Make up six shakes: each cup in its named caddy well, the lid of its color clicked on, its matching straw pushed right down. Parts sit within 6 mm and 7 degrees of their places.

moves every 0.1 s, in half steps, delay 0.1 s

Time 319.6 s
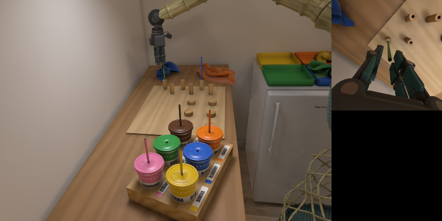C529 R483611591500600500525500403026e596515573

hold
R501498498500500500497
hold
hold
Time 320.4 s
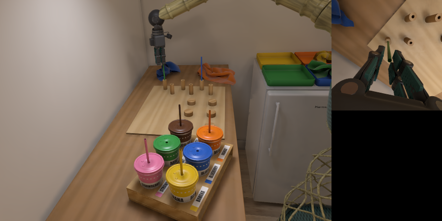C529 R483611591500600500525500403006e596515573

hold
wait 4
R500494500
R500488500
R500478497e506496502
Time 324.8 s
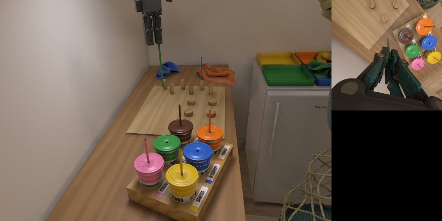C529 R485550461500600500525500403005e592470514

R504500397e482502438
R503500396e483504437
R501500397e483504437
R503504398e483506434
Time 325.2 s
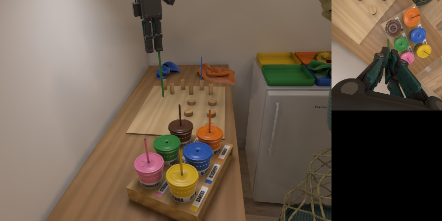C529 R485550438500600500525500403005e588470500

R503510401e483510434
R502530416e482516445
R502552436e479520461
R501566466
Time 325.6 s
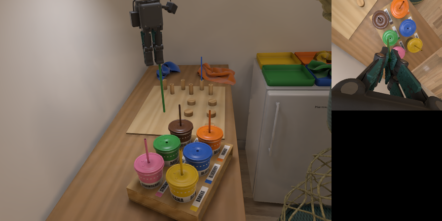C529 R486557417500600501525501403005e583474484

R500568490
R502560501
R502552501
R500542500
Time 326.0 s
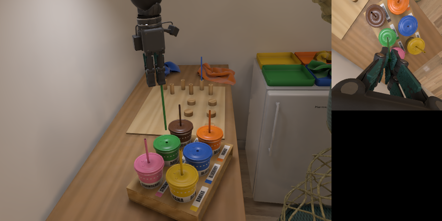C529 R486570416500600500525500403005e580477482

R500534500
R500522500
R500512500
R500504500
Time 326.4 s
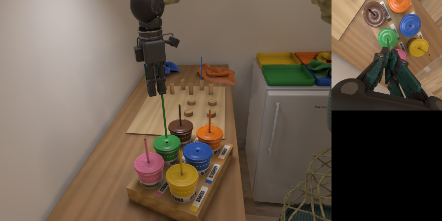C529 R486576416500600500525500403005e578479482

hold
R500500500
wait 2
R500502500
R498504499
R500508497
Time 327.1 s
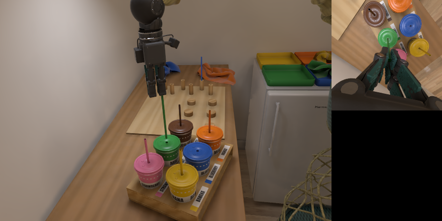C529 R486576416500600500525500403005e578479482

R500508497
R500508500
R502508501
R502508501e495506506
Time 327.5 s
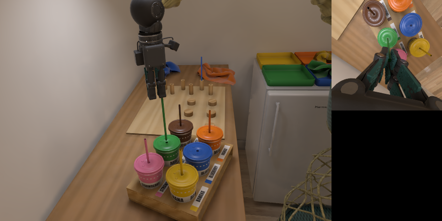C529 R485578416500600500525500403005e577480482

R499506502
R500506500
R501506498
R501506498
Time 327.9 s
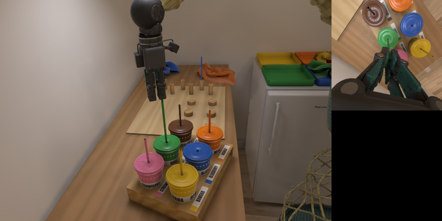C529 R485580416500600500525500403005e577481482

R500506500
R500508500
R500508500
R500508500
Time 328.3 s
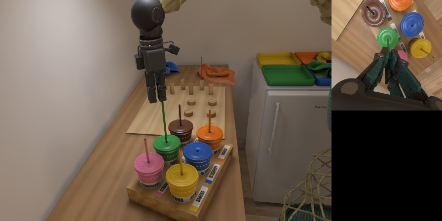C529 R485581416500600500525500403005e576481482

R500508500
R500508500
R500510500
R500510500
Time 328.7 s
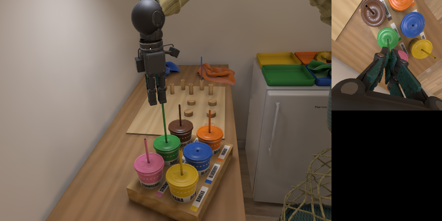C529 R485583416500600500525500403005e576482482

R500510500
R500510500
R502512501
R502512501
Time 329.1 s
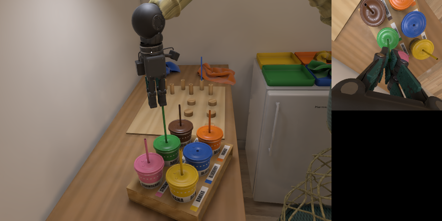C529 R485586416500600500525500403005e575482482

R500510500
R500510500
R501510498
R501512498
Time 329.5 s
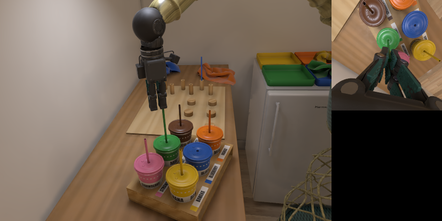C529 R485588416500600500525500403005e574483481

R500512500
R500512500
R500510500
R500510500
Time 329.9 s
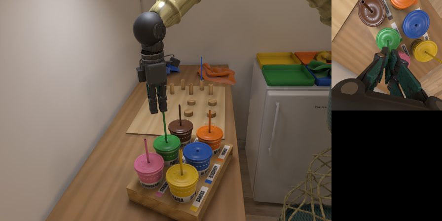C529 R485591416500600500525500403005e574484481

R500510500
R500512500
R501512498
R501510498
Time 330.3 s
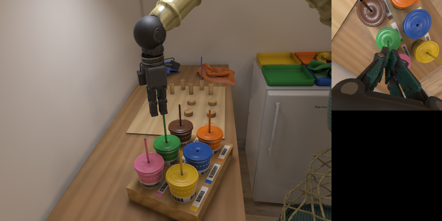C529 R485594416500600500525500403005e573485481

R500510500
R500510500
R500512500
R500510500
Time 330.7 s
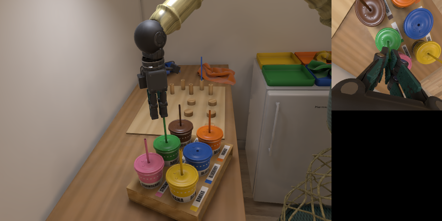C529 R485596416500600500525500403005e572486480

R503510500e495506506
R503512500
R500512500
R498512499
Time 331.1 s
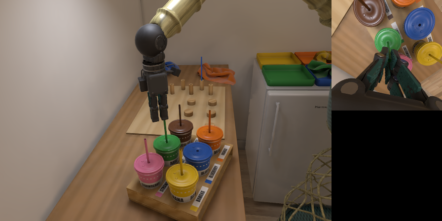C529 R486598416500600500525500403005e571488481

R500510500
R500510500
R500510500
R500512500
